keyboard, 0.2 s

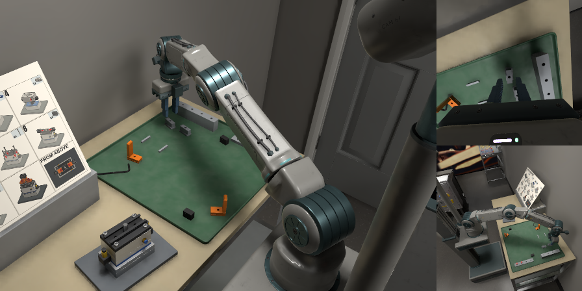R -86 858 1256, 0 100 0, 76 0 65, 27. Base. Camera 922, 5 62 79, 100 -8 0

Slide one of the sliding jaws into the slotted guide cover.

> f12 w1
